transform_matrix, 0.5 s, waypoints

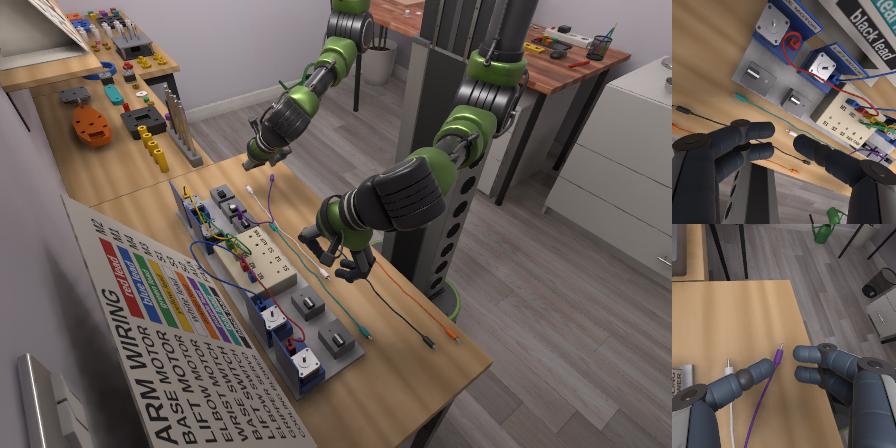R 338 -215 881, -32 -57 -75, -95 17 28, 18, tips 0 -18 129, 12 17 131, -12 17 131. L 463 258 979, 7 -16 -98, 48 -86 18, 17, tips 0 18 130, 12 -17 130, -12 -16 130. Base. Camera 722 606 1502, -43 -57 -70, -81 59 2
right matrix: 0.033 -0.946 -0.323 0.338 -0.804 0.167 -0.571 -0.215 0.594 0.278 -0.755 0.881; gripper: 0.018; thumb: 0.000 -0.018 0.129; index: 0.012 0.017 0.131; middle: -0.012 0.017 0.131
left matrix: 0.876 0.476 0.071 0.463 0.481 -0.862 -0.162 0.258 -0.016 0.176 -0.984 0.979; gripper: 0.017; thumb: 0.000 0.018 0.130; index: 0.012 -0.017 0.130; middle: -0.012 -0.016 0.130
base: 0.000 0.000 0.000

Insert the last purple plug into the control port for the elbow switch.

right matrix: -0.025 -0.953 -0.302 0.328 -0.857 0.177 -0.485 -0.231 0.515 0.247 -0.821 0.807; middle: -0.012 0.018 0.131
left matrix: 0.877 0.476 0.071 0.463 0.481 -0.862 -0.161 0.257 -0.016 0.176 -0.984 0.979; gripper: 0.018; middle: -0.012 -0.017 0.130
